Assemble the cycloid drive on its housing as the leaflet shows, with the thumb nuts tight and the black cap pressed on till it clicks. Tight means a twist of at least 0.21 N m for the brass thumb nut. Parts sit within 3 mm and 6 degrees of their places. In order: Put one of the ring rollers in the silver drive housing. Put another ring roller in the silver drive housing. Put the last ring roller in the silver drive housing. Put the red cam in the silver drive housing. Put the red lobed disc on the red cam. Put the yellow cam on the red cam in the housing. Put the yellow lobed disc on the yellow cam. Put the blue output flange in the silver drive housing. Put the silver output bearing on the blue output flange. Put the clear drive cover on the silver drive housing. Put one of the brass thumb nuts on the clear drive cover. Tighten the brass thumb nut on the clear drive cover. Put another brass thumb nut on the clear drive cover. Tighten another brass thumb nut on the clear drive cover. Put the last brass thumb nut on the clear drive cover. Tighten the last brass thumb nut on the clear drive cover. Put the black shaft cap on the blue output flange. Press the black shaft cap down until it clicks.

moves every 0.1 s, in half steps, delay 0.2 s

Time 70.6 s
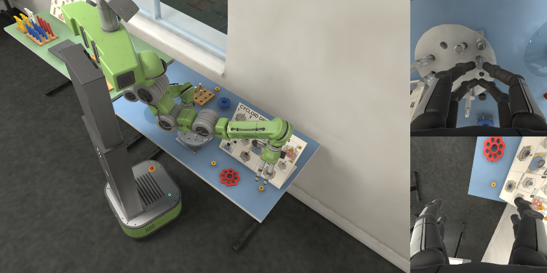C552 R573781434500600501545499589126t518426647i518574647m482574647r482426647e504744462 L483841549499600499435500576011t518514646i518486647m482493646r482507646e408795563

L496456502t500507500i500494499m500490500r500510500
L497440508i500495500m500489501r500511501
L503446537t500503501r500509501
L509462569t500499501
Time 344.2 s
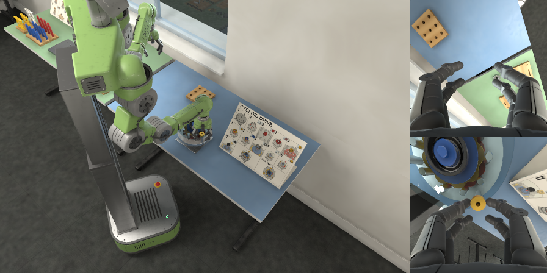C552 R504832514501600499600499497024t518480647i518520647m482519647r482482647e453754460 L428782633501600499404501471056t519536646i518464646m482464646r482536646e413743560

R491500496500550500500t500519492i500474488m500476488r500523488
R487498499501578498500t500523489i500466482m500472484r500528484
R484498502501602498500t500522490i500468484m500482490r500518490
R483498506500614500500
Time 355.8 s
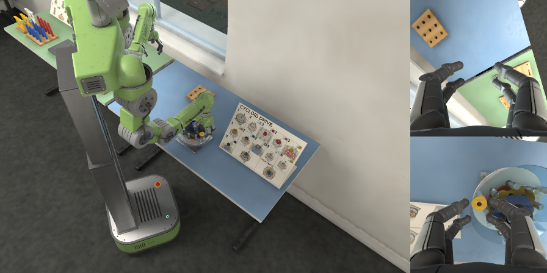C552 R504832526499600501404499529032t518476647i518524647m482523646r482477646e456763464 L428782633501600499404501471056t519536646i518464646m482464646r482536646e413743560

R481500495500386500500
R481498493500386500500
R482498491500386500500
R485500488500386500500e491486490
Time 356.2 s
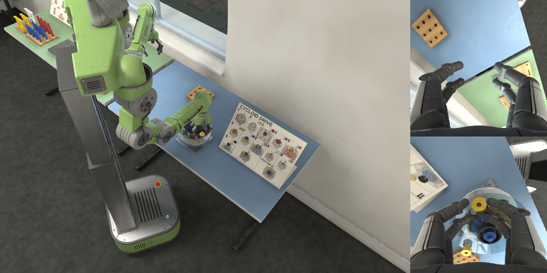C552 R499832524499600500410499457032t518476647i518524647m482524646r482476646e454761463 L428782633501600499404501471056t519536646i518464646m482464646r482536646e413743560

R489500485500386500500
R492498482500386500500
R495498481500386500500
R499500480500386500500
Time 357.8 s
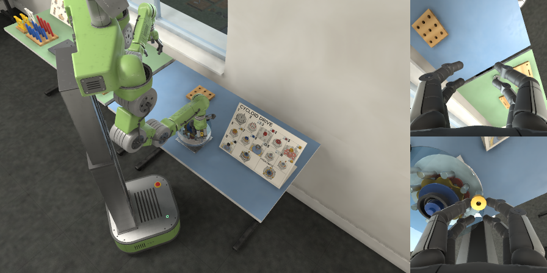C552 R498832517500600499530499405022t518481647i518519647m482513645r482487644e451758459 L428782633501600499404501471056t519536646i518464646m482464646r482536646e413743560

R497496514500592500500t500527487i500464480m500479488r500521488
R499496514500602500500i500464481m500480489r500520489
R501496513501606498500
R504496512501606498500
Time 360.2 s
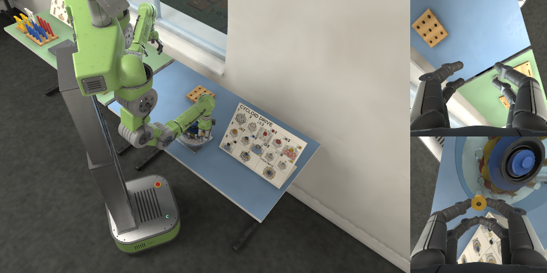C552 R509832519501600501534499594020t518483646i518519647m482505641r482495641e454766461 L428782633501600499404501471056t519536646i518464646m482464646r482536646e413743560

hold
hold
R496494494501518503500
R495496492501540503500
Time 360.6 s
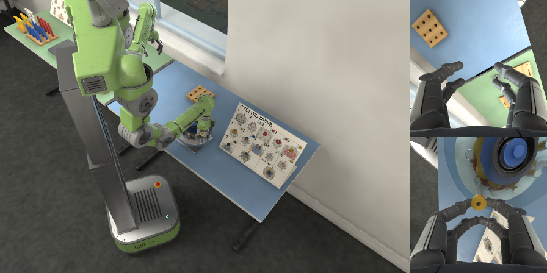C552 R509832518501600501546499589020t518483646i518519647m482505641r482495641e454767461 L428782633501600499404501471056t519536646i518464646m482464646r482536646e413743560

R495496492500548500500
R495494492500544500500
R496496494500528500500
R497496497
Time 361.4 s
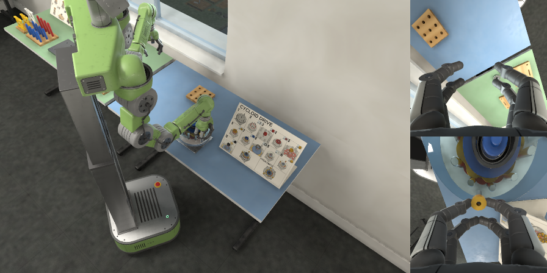C552 R508833516501600501573499569020t518483646i518519647m482505641r482495641e453768460 L428782633501600499404501471056t519536646i518464646m482464646r482536646e413743560

hold
hold
R499494497
R500492496
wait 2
R496494494500520500500
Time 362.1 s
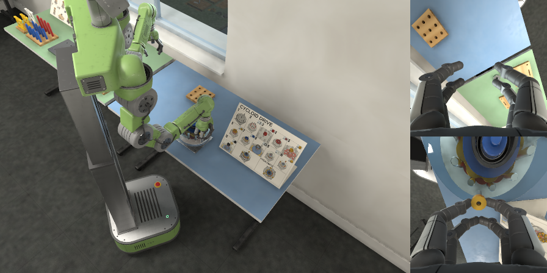C552 R508832516501600500573499569020t518483646i518519647m482505641r482495641e453768460 L428782633501600499404501471056t519536646i518464646m482464646r482536646e413743560

R492494493500540500500
R492494493502550501500
R492494493502548501500
R494494493502532501500
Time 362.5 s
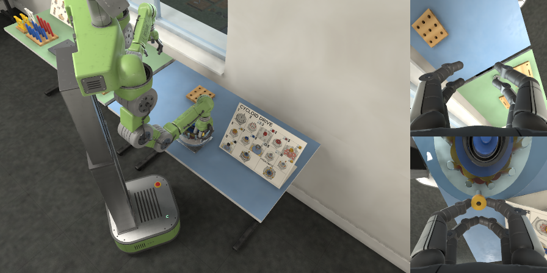C552 R507832515501600500588499547020t518482646i518519647m482505641r482495641e452768459 L428782633501600499404501471056t519536646i518464646m482464646r482536646e413743560

hold
hold
Rt501519492i499470486m500484492r500515492 L515508484t500498500i500503500m500503500r500498500
Rt500507498i500489497m500494498r500505498 L533524470t500492500i500508500m500508500r500492500
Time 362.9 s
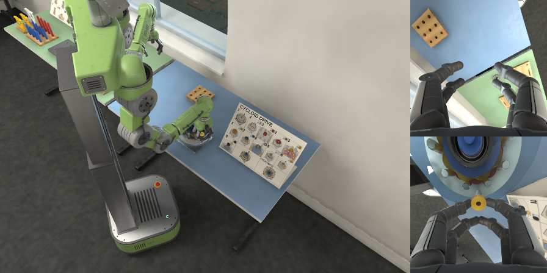C552 R506832515501600500592499540020t517482646i518519647m482505641r482495641e452769459 L428782633501600499404501471056t519536646i518464646m482464646r482536646e413743560

Rt500499500i500501500m500501500r500499500 L555542457t500488500i500512500m500512500r500488500e506526472
R498490495t500499500e501492503 L572552453500502500500t500489500i500511500m500511500r500488500
R497472497t501499499i500501499m500502499r500499499 L578558449500504500500t500497499i500505499m500506499r500495499
R498450495t500498499i500501499r500498499 L577560446501504498500t500489497i500517495m500517495r500483495
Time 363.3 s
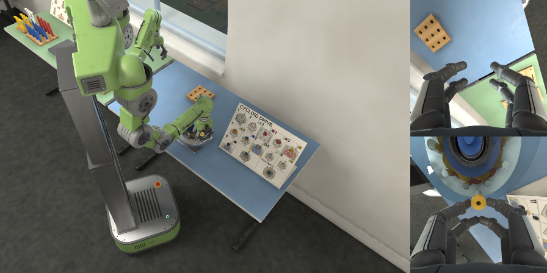C552 R506831515501600500592499539026t517480647i518522648m482507642r482493642e452768459 L442791624500600499404500472032t519524646i518476646m482475646r482524646e414748555

R507436483499502502500t500494500i500504500m500508502r500492502 L577558444t500500501i500500501m500501500r500500501
R519430467t501496501i500504500m500512504r500488504 L579554445501502498500t500494499i500509498m500509498r500491498
R536432441497506501500t501497500m500513504r500487504 L580556448501504498500t500503502i500494503m500494503r500505503
R550440421498508499500t501499500m500510503r500490503 L582558448501504498500i500496501
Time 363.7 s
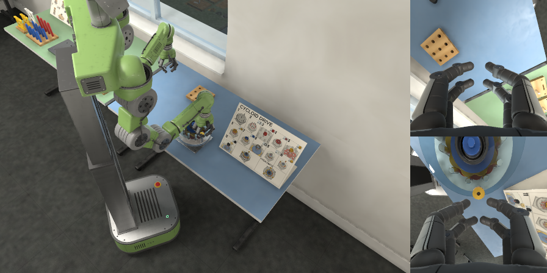C552 R509817510501600501593499538033t518476647i518525647m482516644r482484644e452765458 L458804613500600500403500474019t519519645i518483645m482484645r482517645e416757551

R554452410500512500500r500494502 L584560445499504497500r500505502
R554462405499514502500m500504501r500496501 L583560442499504497500m500498500
R553466407497514501500 L579558445
R554464410498516499500 L578556449501502498500
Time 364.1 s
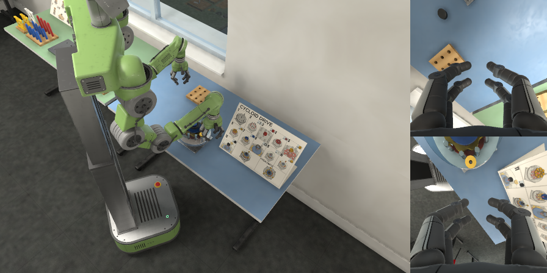C552 R519808494501600501595499530034t518475646i518525647m482524646r482476646e453762454 L474816603500600499403500477027t519522647i518478646m482478647r482521647e419763550

R553464409498516499500 L578554449501504498500
R550464406497516501500e525472490 L580552449
R542466403497514501500 L577556451500504496500
R532468401498514499500 L575560452500504496500
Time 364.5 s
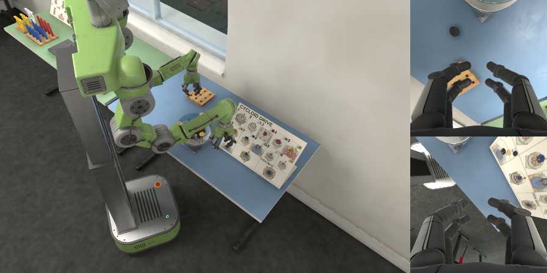C552 R530801475501600501598499519034t518475646i518525647m482525646r482475646e458758452 L491828592500600500402499479027t519522647i518478646m482478646r482522647e426766551

R523466402498516499500 L572564453
R515462401498516499500 L568566458501502498500
R506462397498514499500 L554572467
R497462398497514501500 L537574478500502496500
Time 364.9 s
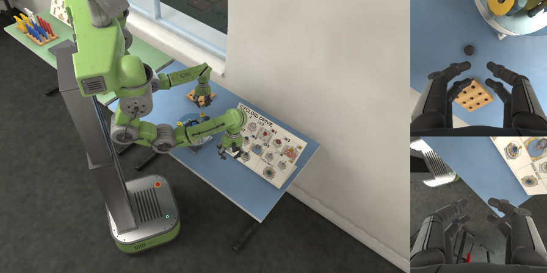C552 R536794454501600501600499508034t518475646i518525647m482525646r482475646e460753448 L507842582500600500402500481028t519522647i518478646m482478646r482522647e437766552

R488464399497516501500e497466480 L519564490
R481464398497516501500e493464480 L505546498
R475466398498516499500 L499524502
R471468399498514499500
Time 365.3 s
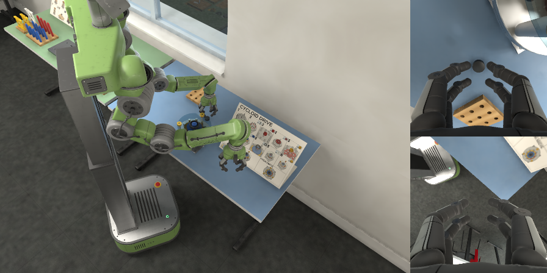C552 R534786432501600500600499497034t518475646i518525647m482525646r482475646e460747443 L512856579501600499402500482028t519522647i518478646m482478646r482522647e445765553

R462470399497514501500
R457472402497516501500
R454474403499514502500
R456476404499514502500e502486477
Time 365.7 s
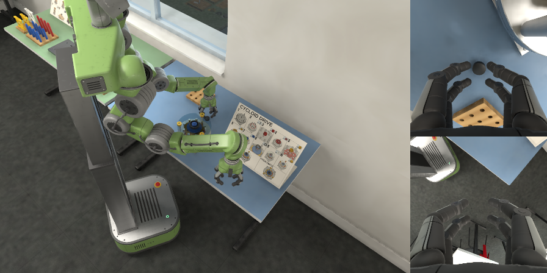C552 R527780411502600500599498486034t518475646i518525647m482525646r482475646e457742439 L512857579501600499402501482028t519522647i518478646m482478646r482522647e445765553

R458480404497510501500e506492474
R460486409497508501500
R471502431
R482516457
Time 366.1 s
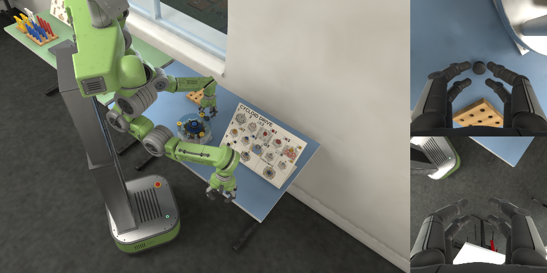C552 R518776391501600500598499479034t518475646i518525647m482525646r482475646e458740434 L512857580502600499402501482028t519522647i518478646m482478646r482522647e445765553

R492514482
hold
hold
R497498503
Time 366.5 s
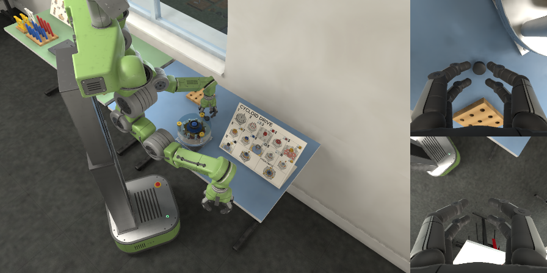C552 R516778384501600500598499478034t518475646i518525647m482525646r482475646e458741432 L512857579501600499402501482028t519522647i518478646m482478646r482522647e445765553

hold
hold
R497500503 L498500499
R497502503 L498502499
hold
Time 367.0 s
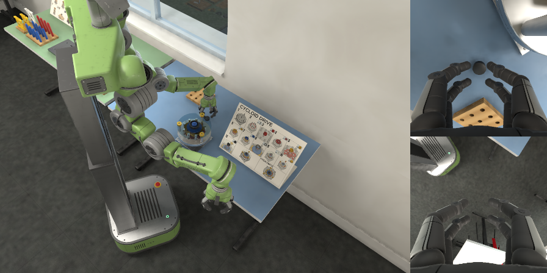C552 R516778385501600499598499478034t518475646i518525647m482525646r482475646e458741432 L512857579501600499402501482028t519522647i518478646m482478646r482522647e445765553

hold
R497498501
hold
L497504503
L498516506
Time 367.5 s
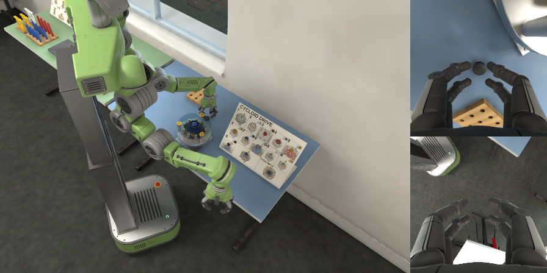C552 R516778385501600499598499478034t518475646i518525647m482525646r482475646e458742432 L512857579501600499402501482028t519522647i518478646m482478646r482522647e445765553

L498526506
L497530503
L497526501
L497518501
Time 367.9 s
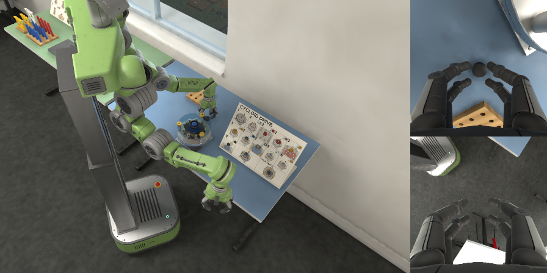C552 R516779385501600499598499478034t518475646i518525647m482525646r482475646e458742432 L512863580501600499402501482028t519522647i518478646m482478646r482522647e447764554

L497510501
hold
hold
L498498499
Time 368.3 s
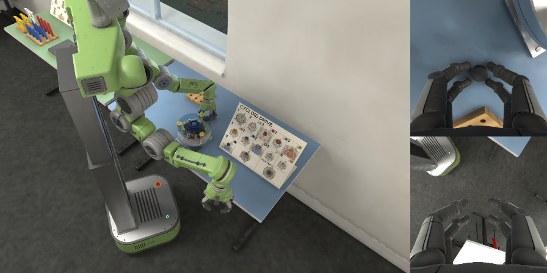C552 R516778385501600499598499478034t518475646i518525647m482525646r482475646e458742432 L512865580501600499402501482028t519522647i518478646m482478646r482522647e449764555

hold
Lt500495500i500504500m500504500r500494500
hold
Lt500494500i500504500m500504500r500494500
Lt500495500i500504500m500504500r500495500
Li500504500m500504500
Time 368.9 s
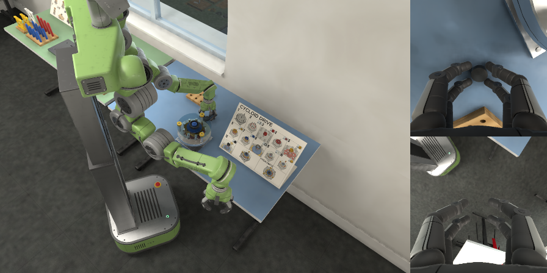C552 R516779385501600499598499478034t518475646i518525647m482525646r482475646e458742432 L512865580501600499402501482020t519517647i518481646m482481646r482517647e449764555

Li500504500m500504500
Lt500496498i500505498m500505498r500494497
Lt500492497i500509496m500509496r500489495
Lm500508497r500490496
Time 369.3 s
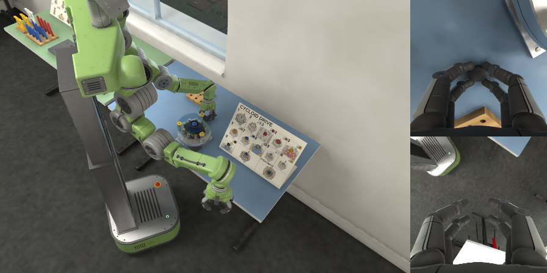C552 R516778385501600499598499478034t518475646i518525647m482525646r482475646e458742432 L512865580501600499402501482012t519513647i518485646m482486646r482513647e449764555

Lt499496498i500506498m500506498r500494498
Lt499497499i500503500m500504499r500498500
Lt499498499i500501500m500502499r500500501
Lt500499499
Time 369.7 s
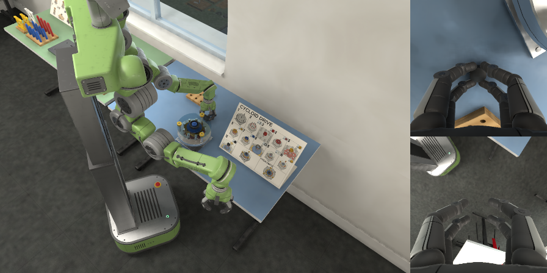C552 R516779385501600499598499478034t518475646i518525647m482525646r482475646e458742432 L512865580501600499402501482005t519510645i518489645m482488645r482508645e449764555

Lt500499500i500499500m500501500r500501500
Lt499500500m500499500
L498494499m500500501
L498486499
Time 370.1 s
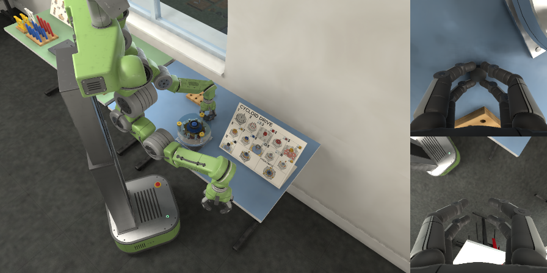C552 R516779385501600499598499478034t518475646i518525647m482525646r482475646e458742432 L512865580501600499402501482008t519511646i518487645m482488645r482510646e449764555

L496474499m500501500
L496454500
L494430498m500500499
L494408493
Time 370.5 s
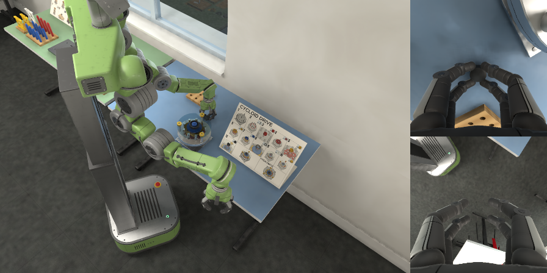C552 R516779385501600499598499478034t518475646i518525647m482525646r482475646e458742432 L512861580502600499402501482008t519511646i518486645m482487646r482510646e445765553

L493396491499498502500
L495392490t500499500i500502500m500502500r500499500
L492394486499498502500t500498499m500503499
L487394478r500498500
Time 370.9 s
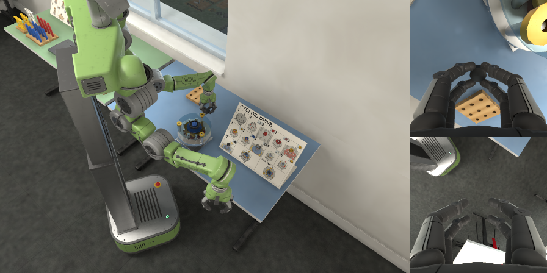C552 R516778385501600499598499478034t518475646i518525647m482525646r482475646e458742432 L511842579502600500402502481008t519511646i518487645m482487645r482510646e439766551

L480404469499498502500t500499500m500501500r500499500
L477428459i500501500
L473454447t499500500i500500499m500499500r500500499
L468474428i500499500r500501500
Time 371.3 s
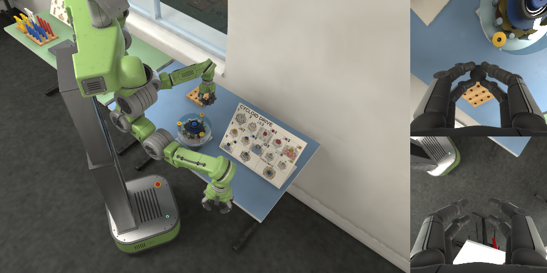C552 R516779385501600499598499478034t518475646i518525647m482525646r482475646e458742432 L507819572502600500402502480008t519511646i518487646m482487646r482510646e434764547

L462486415499498502500t499501500m500499500
L456494408e454500474
L456498410499498502500t500499499i500502499m500501499r500499500
L458506415m500502499
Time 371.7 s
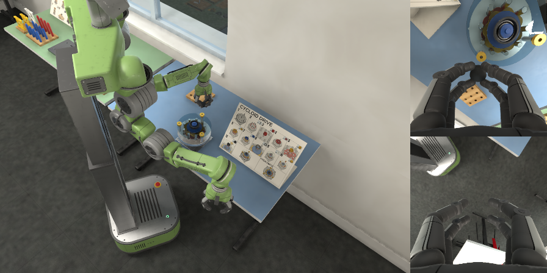C552 R516779385501600499598499478034t518475646i518525647m482525646r482475646e458742432 L501815558502600500402502479009t519511646i518486646m482487646r482511646e425765542

L465520431t500498499i500503499m500503499r500498499
L476538456t500497499i500505498m500505498r500495498
L486546480t499496499i500506498m500506498r500494498
L491542495
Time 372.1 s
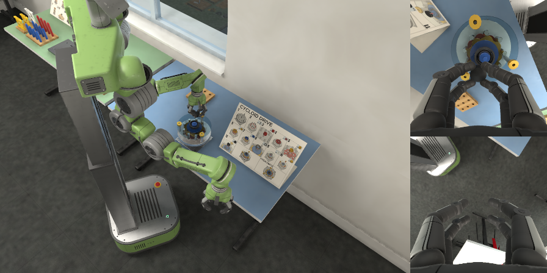C552 R516779385501600499598499478034t518475646i518525647m482525646r482475646e458742432 L493818541501600500402501478008t519511645i518487645m482488645r482510646e417767539

L496530500
L497514501t500497499i500504499m500503499r500496499
Lt500498499i500502499m500502499r500497499
Li500502500m500501500r500498500
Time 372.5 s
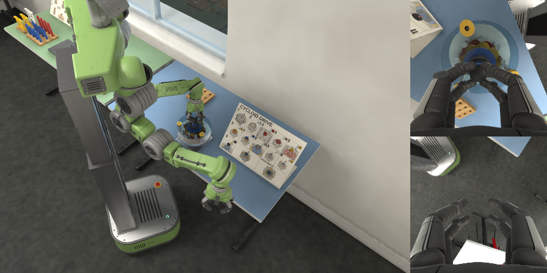C552 R516779385501600499598499478034t518475646i518525647m482525646r482475646e458742432 L492826540501600500402501478007t519511646i518487645m482488645r482510646e416769539

Lt499499500i500501500r500499500
L495502502i500501500m500501500
L492506503t499500500i500501500m500501500
L493510502502500501500i500499500m500499500r500501500
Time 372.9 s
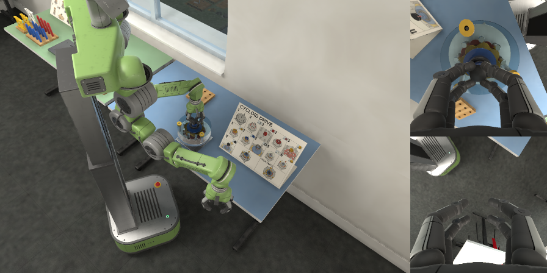C552 R516779385501600499598499478034t518475646i518525647m482525646r482475646e458742432 L492826540501600500402501478008t519511646i518486646m482487646r482510646e416769539

L496516500
L496516499t500501500
L496510500t500501500
Lt500499499i500503499m500504499r500497499
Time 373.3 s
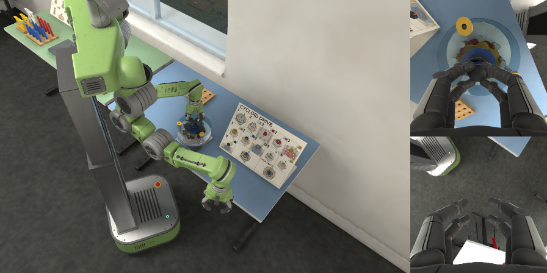C552 R516779385501600499598499478034t518475646i518525647m482525646r482475646e458742432 L492829540501600500402501478010t518511646i518485646m482486646r482511646e415769539

Lt500497499m500503499r500496498
Li500504499m500503499r500495498
Lt500499500i500502500m500501500r500498499
Lt500501500i500499500m500499500r500501500
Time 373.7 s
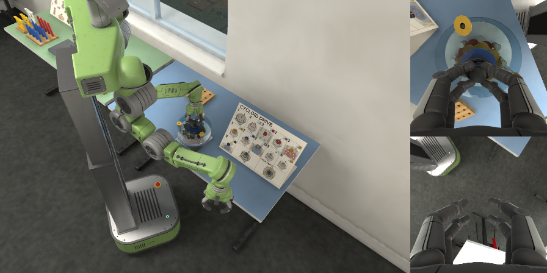C552 R516779385501600499598499478034t518475646i518525647m482525646r482475646e458742432 L491830540500600500402501478009t518511646i518486645m482486646r482511646e415770539

L497500501t500502500r500502500
Lt500502500i500498500m500498500r500502500
L497494501t500503500i500497500m500497500r500503500
L497482501t500503500i500496500m500497500r500503500
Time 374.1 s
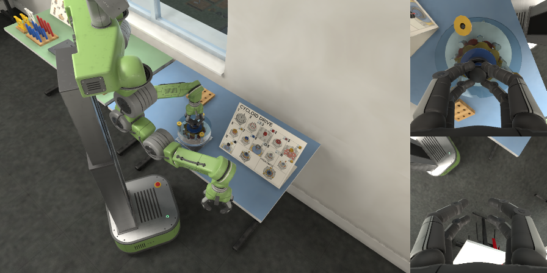C552 R516779385501600499598499478034t518475646i518525647m482525646r482475646e458742432 L491830540501600500402501478012t518513646i518485646m482485646r482513646e415770539

L496476505t500505500i500494500m500495500r500507500
L495480513t500505501i500496501m500496501
L495488519498500499500i500499501m500498501
L495496524i500500501
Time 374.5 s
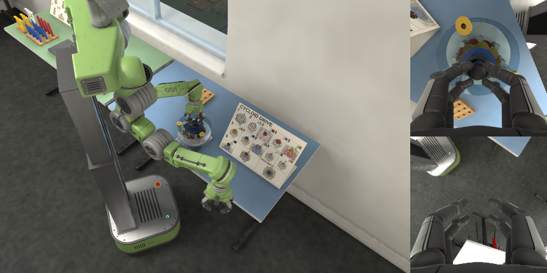C552 R516779385501600499598499478034t518475646i518525647m482525646r482475646e458742432 L491827540501600500402501478021t518517646i518480646m482481646r482517646e415769539

L494498521t500501500
hold
hold
Lm500499500
